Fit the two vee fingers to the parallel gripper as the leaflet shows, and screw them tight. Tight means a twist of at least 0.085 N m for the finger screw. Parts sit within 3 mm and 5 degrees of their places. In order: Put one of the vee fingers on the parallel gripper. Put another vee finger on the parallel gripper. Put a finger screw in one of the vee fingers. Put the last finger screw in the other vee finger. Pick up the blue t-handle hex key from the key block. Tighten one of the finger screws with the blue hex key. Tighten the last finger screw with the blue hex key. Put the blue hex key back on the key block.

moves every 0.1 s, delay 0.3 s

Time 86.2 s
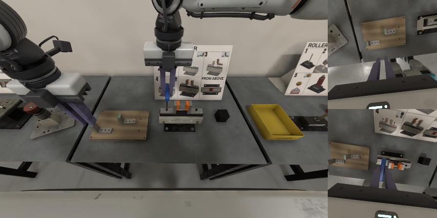C552 R503573327500600500600500498015e572503298 L437578298499600500600501498016e372527265 E500552

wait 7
R500503500500502500500
R500503500500506500500
R500503500500510500500
R500503500500512500500
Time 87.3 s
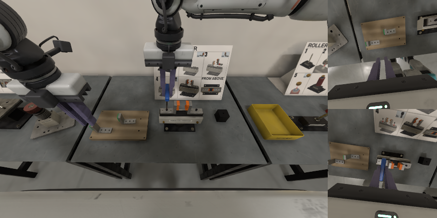C552 R503574327500600500600500498015e572503298 L437578298499600500600501498016e372527265 E500552

R500503500500513500500
R500503500500514500500
R500503500500511500500
R500503500500508500500
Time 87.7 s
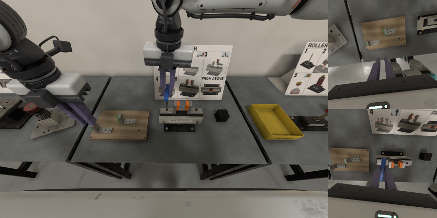C552 R503574327500600500599500483015e572503298 L437578298499600500600501498016e372527265 E500552

hold
hold
hold
hold
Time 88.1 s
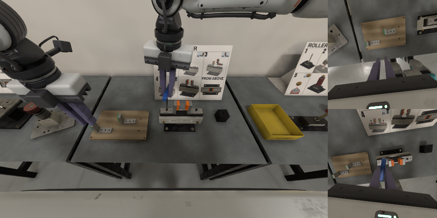C552 R503574327500600500595500469015e572502297 L437578298499600500600501498016e372527265 E500552

hold
hold
hold
hold
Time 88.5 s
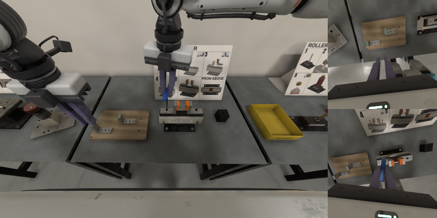C552 R503574327500600500595500468015e572502297 L437578298499600500600501498016e372527265 E500552

hold
R500501500500510500500
R500501500500521500500
R500501500500533500500e497491496
R500501500500542500500
R500501500500545500500
R500501499500546500500
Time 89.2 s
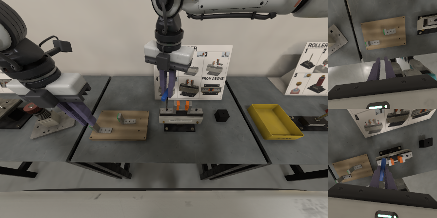C552 R503574327500600500589500454015e572502297 L437578298499600500600501498016e372527265 E500552

R500501499500546500500e496488494
R500501500500546500500
R500501500500546500500
R500500500500546500500
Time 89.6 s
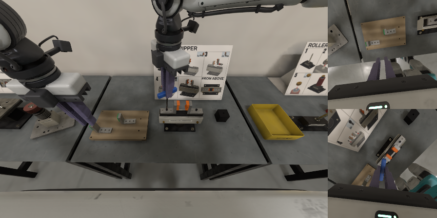C552 R503574327500600501534501406015e570496294 L437578298499600500600501498016e372526265 E500552

R500500499500546500500e493489493
R500500499499546500500
R500500499499546500500
R500500499500546500500e491487493
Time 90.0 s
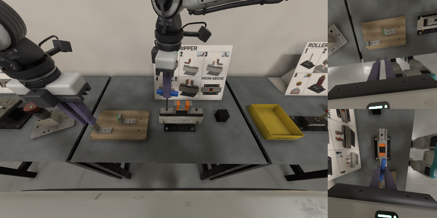C552 R503574328500600501466501406015e568491292 L437578298499600500600501498016e372527265 E500552

R499500499500546500500
R499500499499546500500
R499500499499546501500
R499500499499546501500e489489490
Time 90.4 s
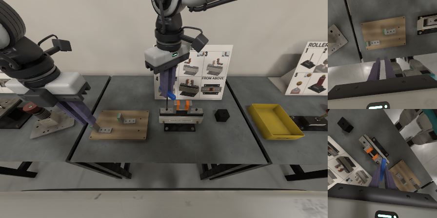C552 R503574328500600501413501450015e564486288 L437578298499600500600501498016e372526265 E500552

R499500499499546500500e492493494
R499500499500546500500e497498498
R499500499500545501500e500500500
R500500499499545501500e502502501
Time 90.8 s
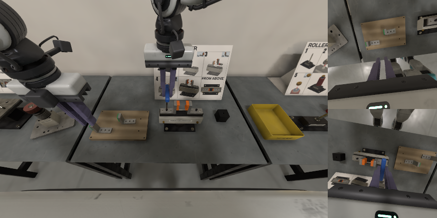C552 R503574328500600501402500518015e560482285 L437578298499600500600501498016e372526265 E500552

R499500500499546501500e500501501
R499500500499545501500e501501502
R499500499500537501500
R499500499500526501500
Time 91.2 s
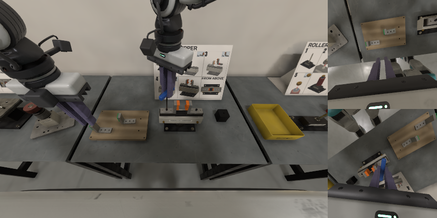C552 R503574327501600501435500576015e560482285 L437578298499600500600501498016e372526265 E500552

R499500500499514501500
R499500500
hold
hold
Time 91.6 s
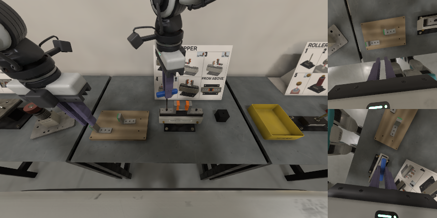C552 R503574327501600501477499597015e559481284 L437578298499600500600501498016e372527265 E500552

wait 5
R499498499
R499497499
R499495499
R499494499
hold
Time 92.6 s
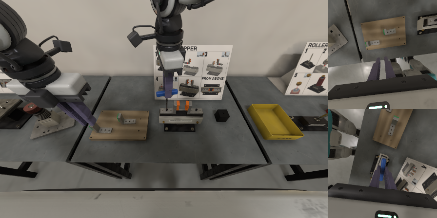C552 R503574327501600500481500598015e559481284 L437578298499600500600501498016e372527265 E500552

R500499501500498500500
R500500501500488500500
R500500500500477500500
R501500500501463500500
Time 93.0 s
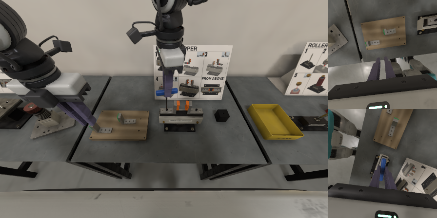C552 R503573327500600500480500598015e559481284 L437578298499600500600501498016e372527265 E500552

R500500500501452500500
R500500500500447500500
R500500501500447499500
R500500501500447500500
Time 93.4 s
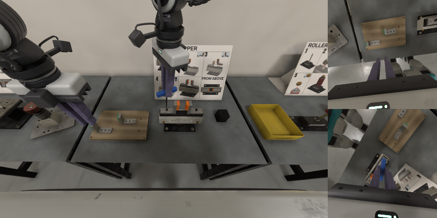C552 R503573327500600500449500586015e562483286 L437578298499600500600501498016e372527265 E500552

R500500500500446500500
R500500500500446500500
R500500500500447500500
R500500500500447500500
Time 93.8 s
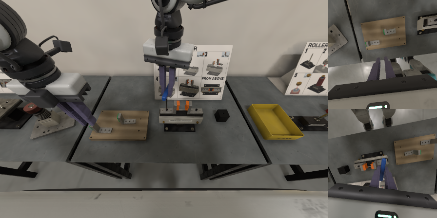C552 R503573328500600500401500513015e567491291 L437578298499600500600501498016e372527265 E500552

R500500499500446500500e504510505
R500500499500446500500
R500500500500446500500
R500500500500446500500
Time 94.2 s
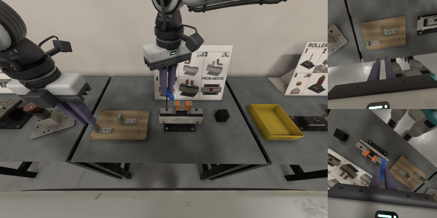C552 R503573328500600500416500445015e570495294 L437578298499600500600501498016e372527265 E500552

R500500500500447500500
R500500500500447500500e502508504
R500500500500446499500
R500500500500446499500
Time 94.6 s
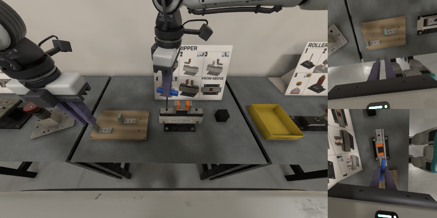C552 R503572327500600501483501401015e571500296 L437578298499600500600501498016e372526265 E500552

R500500499500446500500
R500500500500446500500
R500500500500446500500e500507502
R500500500500447499500
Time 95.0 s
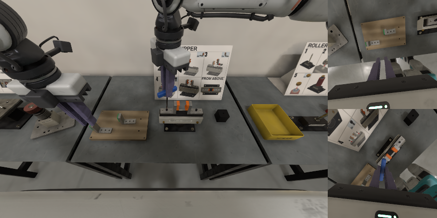C552 R503573327500600501567500426015e573506299 L437578298499600500600501498016e372527265 E500552

R500500500500447499500
R500500500500446500500
R500500500500448500500
R500500500500457500500
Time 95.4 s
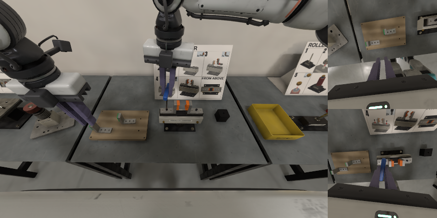C552 R503572327500600500600500498015e573509300 L437578298499600500600501498016e372526265 E500552

R500500500500469499500e500501500
R500500500500484500500
R500499500500495500500
hold
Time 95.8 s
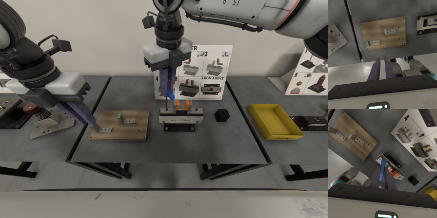C552 R503572327500600500578500563015e573512301 L437578298499600500600501498016e372526265 E500552

hold
hold
hold
hold
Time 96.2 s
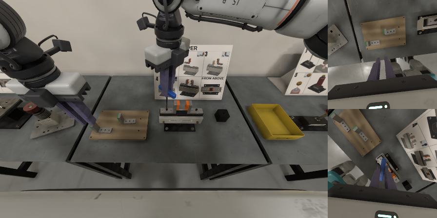C552 R503572327500600500572500570015e573512301 L437578298499600500600501498016e372526265 E500552

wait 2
R500501500
R500502501
R500503501
R500503500
R500504500
R500504500
hold
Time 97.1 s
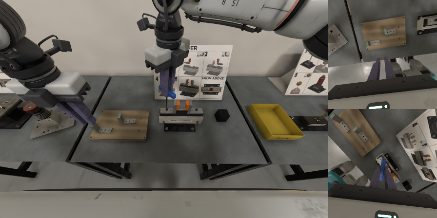C552 R503573327500600500572500570015e573512301 L437578298499600500600501498016e372526265 E500552

hold
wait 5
R500501500500510501500
R500501500500522501500
R500501500500535501500
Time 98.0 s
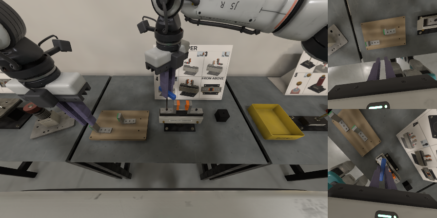C552 R503574327500600500572500570015e573513301 L437578298499600500600501498016e372526265 E500552

R500501500500545500500
R500501500500549500500e499492498
R500501500500550500500
R500501500500550500500
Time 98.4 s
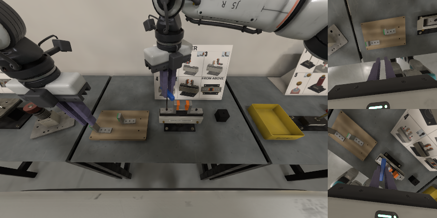C552 R503574327500600500593500536015e573511300 L437578298499600500600501498016e372526265 E500552

R500501500500550500500
R500501500500550500500e499490497
R500501500500550500500
R500501500500549500500
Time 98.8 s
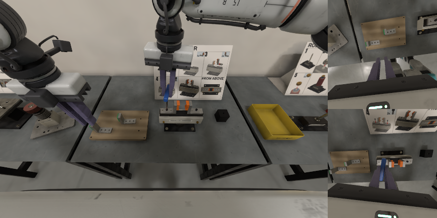C552 R503574327500600500596500471015e573509300 L437578298499600500600501498016e372526265 E500552

R500501500500549500500
R500501500500550500500e497490496
R500501500500550500500
R500501500500550500500
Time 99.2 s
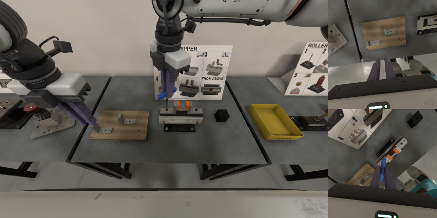C552 R503575327500600501542501409015e572505298 L437578298499600500600501498016e372527265 E500552

R500501500500550500500
R500501500500550500500e496488495
R500501500500550500500
R500501500500550500500
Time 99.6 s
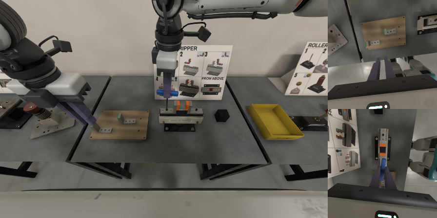C552 R503574328500600501477501403015e572501297 L437578298499600500600501498016e372527265 E500552

R500501499500550500500
R500501499500549500500e494488493
R500501500500549500500
R500501500499550500500
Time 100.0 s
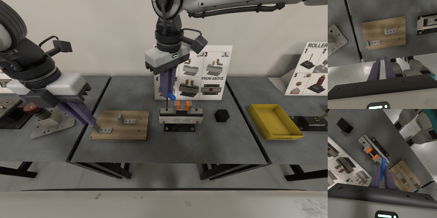C552 R503575328500600501412500453015e570495294 L437578298499600500600501498016e372527265 E500552

R500501500499550500500
R499501499500550500500
R499501499500550500500e490486491
R499501499500550500500
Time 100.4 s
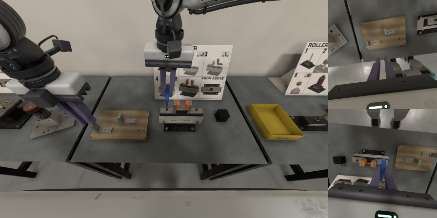C552 R503574328500600500403500526015e567490291 L437578298499600500600501498016e372526265 E500552

R499501499500548501500
R500501500500539501500
R499501500499528501500
R499501500499515500500
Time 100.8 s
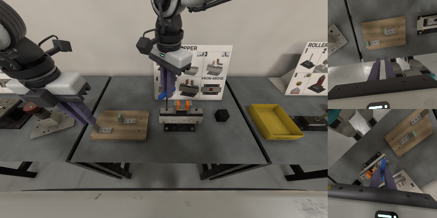C552 R503574328501600501440500580015e563486288 L437578298499600500600501498016e372526265 E500552

hold
hold
hold
R500499500
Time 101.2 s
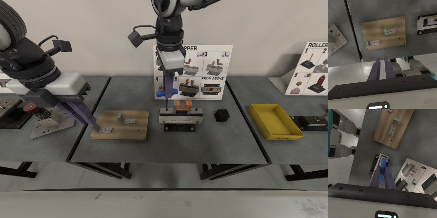C552 R503574327501600500481500598015e561483286 L437578298499600500600501498016e372526265 E500552

R500497500
R500496500
R499495499
hold
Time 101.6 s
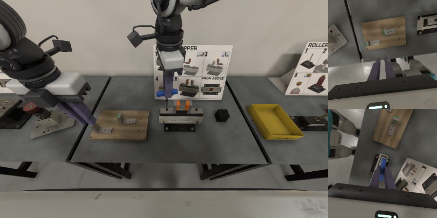C552 R504574327500600500480500598015e561483286 L437578298499600500600501498016e372526265 E500552

R500499501500498500500
R500500501500489500500
R500500500500477500500
R500500500500463500500
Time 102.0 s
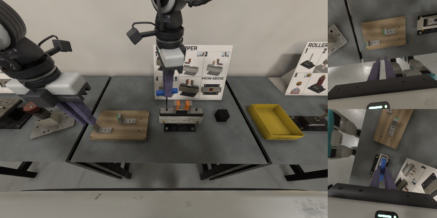C552 R503573327500600500479500598015e561483286 L437578298499600500600501498016e372526265 E500552

R501500500500452500500
R501500500500448500500
R500500500500447500500e508510507
R500500500500446500500
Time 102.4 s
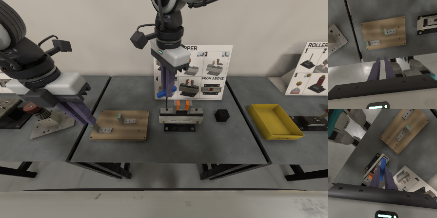C552 R503573327500600500441500581015e563485288 L437578298499600500600501498016e372526265 E500552

R500499501500446500500
R500500500500447500500
R500500500500447500500
R500500500500446500500
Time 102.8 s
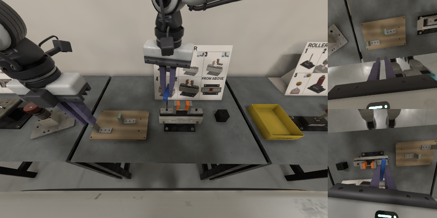C552 R503573328500600500400500502015e568492292 L437578298499600500600501498016e372527265 E500552

R500500500500446500500e504510505
R500500500500446500500
R500500500500446500500
R500501499500447500500
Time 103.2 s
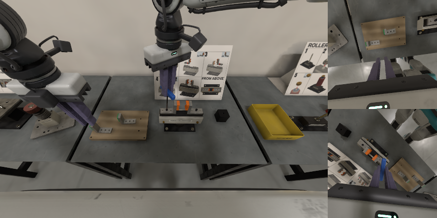C552 R503573328500600501429501429015e570497295 L437578298499600500600501498016e372527265 E500552

R500500499500447500500
R500500500500446500500e501508503
R500500500500446499500
R500500500500446499500
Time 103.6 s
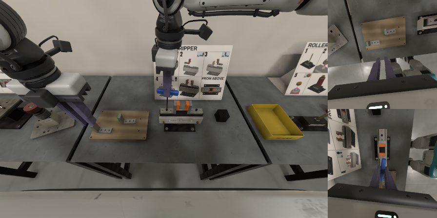C552 R503573327500600501492501400015e572501297 L437578298499600500600501498016e372527265 E500552

R499500500500446500500
R500500500500446500500
R500500500500446499500e500507503
R500500500500447499500
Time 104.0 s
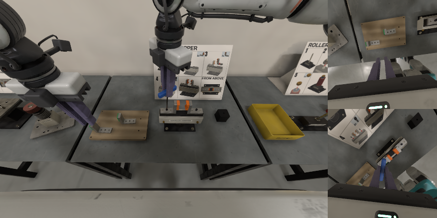C552 R503573327500600501568501426015e573505298 L437578298499600500600501498016e372526265 E500552

R500500500500447500500
R500500500500446500500
R500500500500448499500
R500500500500457499500e499503501
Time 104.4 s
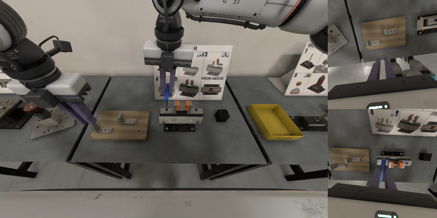C552 R503573327500600500600500498015e573509300 L437578298499600500600501498016e372527265 E500552

R500500500500469500500
R500500500500484500500
R500500500500495500500
hold
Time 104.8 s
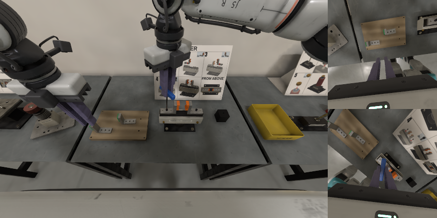C552 R503573327500600500575500566015e573513301 L437578298499600500600501498016e372527265 E500552

hold
hold
hold
hold
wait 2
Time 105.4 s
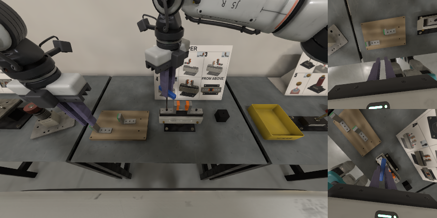C552 R503573327500600500572500570015e573513301 L437578298499600500600501498016e372527265 E500552

hold
R500501500
R500502500
R500503500
R500504500
R500504500
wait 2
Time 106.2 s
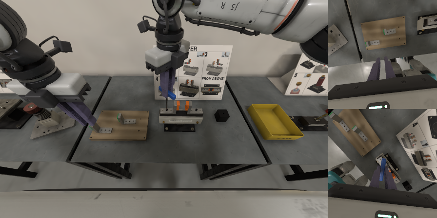C552 R503574327500600500572500570015e573514301 L437578298499600500600501498016e372527265 E500552

R500501500500510500500
R500501500500522501500
R500501500500535501500
R500501500500545500500
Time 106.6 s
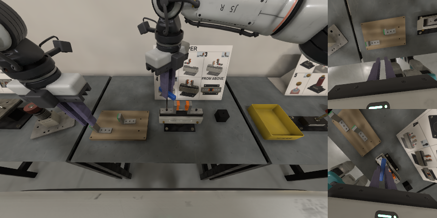C552 R503575327500600500576500565015e573514301 L437578298499600500600501498016e372527265 E500552

R500501500500549500500e499491497
R500501500500550500500
R500501500500550500500
R500501500500550500500
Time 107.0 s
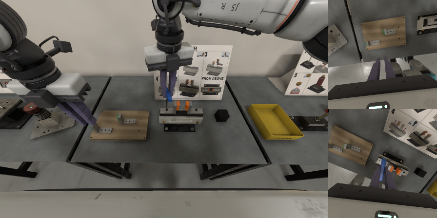C552 R503574327500600500600500509015e573511300 L437578298499600500600501498016e372527265 E500552

R501501500500550500500
R501501500500550500500e499490497
R501501500500550500500
R500500500500550500500
